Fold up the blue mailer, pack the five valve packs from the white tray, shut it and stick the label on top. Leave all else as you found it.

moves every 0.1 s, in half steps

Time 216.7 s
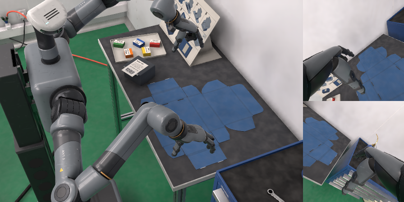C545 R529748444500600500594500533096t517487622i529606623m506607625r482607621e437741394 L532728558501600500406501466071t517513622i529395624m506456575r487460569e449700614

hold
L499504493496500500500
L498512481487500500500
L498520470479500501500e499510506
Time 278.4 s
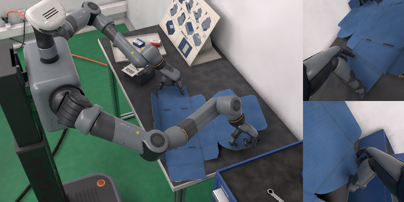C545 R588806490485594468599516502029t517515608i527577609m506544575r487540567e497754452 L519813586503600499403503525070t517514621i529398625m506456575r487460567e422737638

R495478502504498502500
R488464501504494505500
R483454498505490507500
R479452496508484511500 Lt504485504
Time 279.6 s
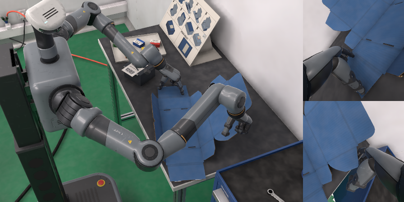C545 R573780486476595478579532552029t517515608i527578609m506544575r487540567e494746435 L519813586503600499403503525070t517514622i529398625m506456575r487460567e422737638

R481482493512470513500
R479484496512470513500e497486487
R479486498512468513500
R477488497512466508500
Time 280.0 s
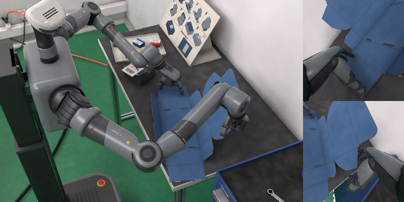C545 R568776485474594480562532572029t517515608i527577609m506544575r487540567e493744432 L519813586503600499403503525070t517513622i529398625m506456575r487460567e422737638

R477490497511466505500
R474492498511468505500
R474492498511468505500
R472494497511466505500
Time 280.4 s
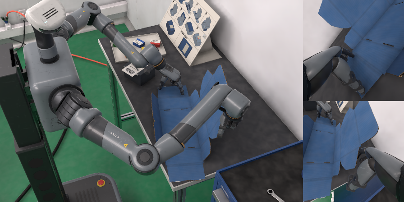C545 R562774484476595482541527587029t517515608i527577609m506544575r487540567e491744430 L519813586503600499403503525070t517513622i529398625m506456575r487460567e422737638

R471496496511466505500
R470496498512466504500
R465500498512466504500 Lt504485504
R458504499510468503500i500500501
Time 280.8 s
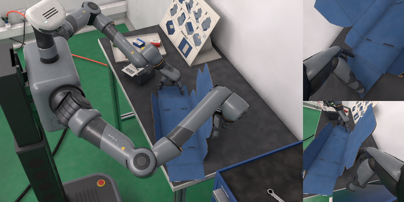C545 R554773484478596484517519597029t517515608i527577609m506544575r487540567e489745427 L519813586503600499403503525070t517513622i529398625m506456575r487460567e422737638

R453508499506470501500 Lt504486504
R450514501504474500500
R447520502504476500500i500501500 Lt504487504
R448528505504476500500
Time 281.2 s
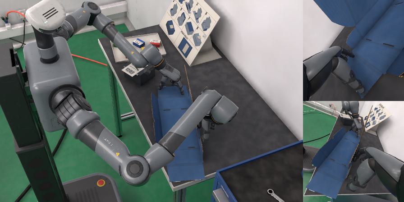C545 R542776483483597484498515599029t517515608i527577610m506544575r487540567e484748421 L519813586503600499403503525070t517513622i529399625m506456575r487460567e422737638

R452532507504480497500
R456536507503488495500
R459540506501496494500 Lt504486504
R464546509500500491500
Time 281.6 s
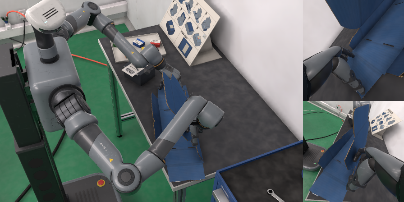C545 R532784485489598485491514599029t517515608i527577609m506544575r487540567e477751416 L519813586503600499403503525070t517513622i529399625m506456575r487460567e422737638

R473548513500500491500i500501500
R482540513
R490530511499500497500i500501500
hold
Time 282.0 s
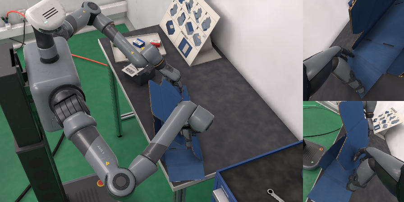C545 R528791487493599485492514599029t517515608i527577609m506544575r487540567e472754413 L519813586503600499403503525069t517513622i529399625m506456575r487460567e422737638

Ri500501500
R504502502
hold
Ri500501500
hold
R505504503
R507506504
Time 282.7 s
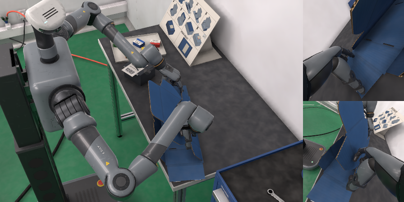C545 R528791487493599485492514599029t517515608i527578609m506544575r487540567e472754413 L519813586503600499403503525069t517513622i529399625m506456575r487460567e422737638

hold
Lt504486504
R504502502500500500500
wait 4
R502508505
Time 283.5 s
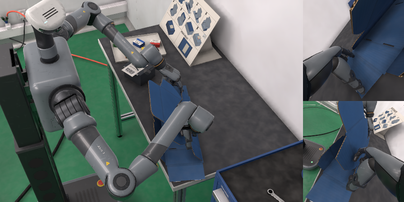C545 R529791487493599485492514599029t517515608i527578609m506544575r487540567e472754413 L519813586503600499403503525069t517513622i529399625m506456575r487460567e422737638

R501514507501500498500i500500501
R499522511500500496500
R499528515499500493500
R498532517501500494500
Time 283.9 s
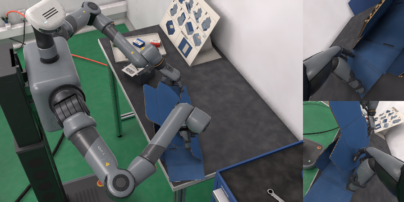C545 R528796489497599486492514599029t517515608i527577609m506544575r487540567e471756413 L519813586503600499403503525069t517513622i529399625m506456575r487460567e422737638

R499532515501500494500i500501500
R502534514499500493500
R500534513498500495500
R503536515499500497500i501505503
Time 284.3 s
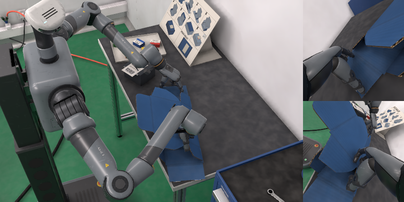C545 R527801492501599486493514599026t517515608i526571606m506544575r487540567e470758414 L519813586503600499403503525069t517513622i529399625m506456575r487460567e422737638

R507540517i501508504 Lt505487503
R512542517i501511505
R514542516498500499500i501515506 Lt505488503
R512550515i502518506 L499526502
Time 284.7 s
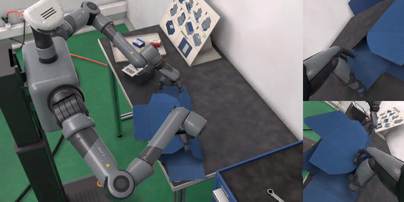C545 R529805495502599488492512599025t517515608i526569605m506544575r487540567e470761416 L518813586503600499403503525067t517511622i528401625m506456575r487460567e422737638

R506558510i502519507 Lt505489503
R504562505i502521508
R505564503i502523508 Lt505491503
R513508505499500502500t500502499i502523509 L513510505499500502500t505493502 B500500500
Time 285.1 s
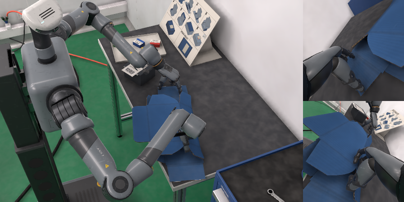C545 R528806496502600492491508599024t517515608i526568603m506544575r487540567e470762416 L518812586503600500403503525063t517509623i528403626m506456575r487460567e422737638

Ri502524510
Ri502519507 Lt504495501
Rt500501500i501513506 L498512504t502498500
Ri501512505 Lt501500500i500502500
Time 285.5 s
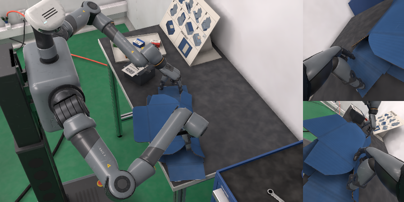C545 R530804496502600493491507599029t518517607i527581609m506544575r487540567e470762416 L519812586503600499403503525057t520505624i528407627m506456575r487460567e422737638

Ri501510504 Lt500502500i500501500
Ri501508504 Lt499503499i500499500
Lt498504499
Ri501506504 Lt498505498
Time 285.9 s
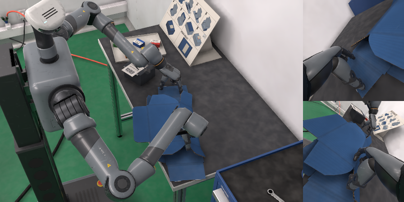C545 R530804496502600492491508599028t518517607i527580610m506544575r487540567e470762416 L519812586503600499403504525059t520508624i528407627m506456575r487460567e422737638

Lt497506498i500498500
Ri500505504 Lt497506498i500497499
Ri500504504 Lt498505498i500496499
Ri500503504
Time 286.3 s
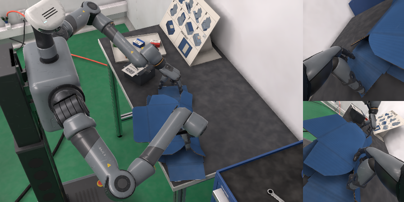C545 R529804497502600492491508599027t518517607i527579610m506544575r487540567e470762416 L519812586504600499403504525066t517514621i528406626m506456575r487460567e421737638

Li500496499
Ri500503504
Ri500502503 Li500496499
Lt500500499
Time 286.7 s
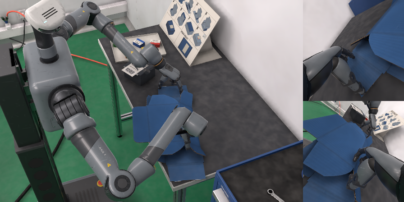C545 R529804497502600492491508599027t518517607i527578610m506544575r487540567e470762416 L519813586504600499403504525068t517514621i528404626m506456575r487460567e421737638

Ri500502502 Lt500499500
Ri500501502 Lt500497500
Lt500497502
Ri500500502 Li500498500
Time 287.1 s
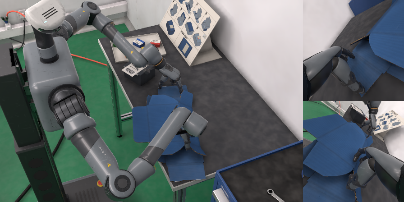C545 R529805497502600492491508599027t518517607i527578610m506544575r487540567e470762416 L519813586504600499403504525067t517513621i528404626m506456575r487460567e421737638

Li500499500
Lt500499500
Ri500499502
Ri500499501
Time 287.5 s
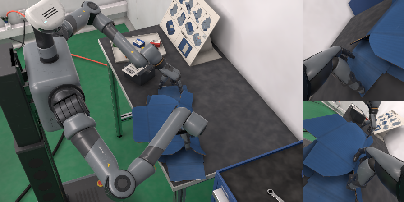C545 R529805497502600492491508599027t518517607i527577610m506544575r487540567e470762416 L519813586503600499403504525067t517513622i528403626m506456575r487460567e421737638

Ri500498501 Lt500498500
hold
Lt500498501
Ri500498501 Lt501497501
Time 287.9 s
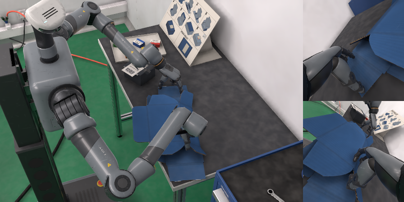C545 R529805497502600492491508599026t518517607i527577609m506544575r487540567e470762417 L519813586504600499403504525066t517512622i528403626m506456575r487460567e421737638

Lt501496501
hold
Ri500498502 Lt501496501
hold
Ri500498502 Lt501498500
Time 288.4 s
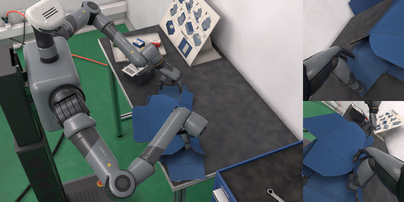C545 R529805497502600492492508599026t518517607i527575609m506544575r487540567e470762417 L519813586503600499403503525065t517511622i528403626m506456575r487460567e421737638

Li500501500
hold
Lt500497501
hold
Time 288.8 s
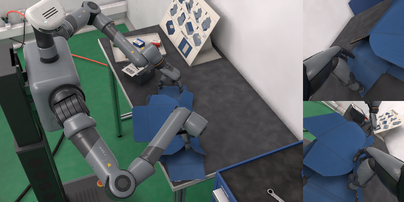C545 R529805497502600492492508599025t518517607i527575609m506544575r487540567e470762417 L519812586503600499403503525064t518510622i528403625m506456575r487460567e422737638

hold
Li500501501
Lt500498500i500502501
Ri500500502
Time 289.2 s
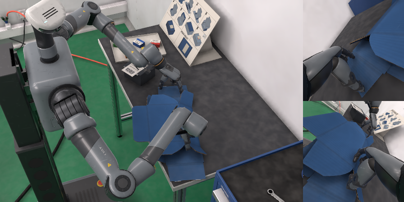C545 R529805497502600492492509599025t518517607i527575609m506544575r487540567e470762417 L519812586503600499403504525064t517510622i528404626m506456575r487460567e422737638

Li500501500
Lt500497501
Li500500499
Li500499500
Li500499500
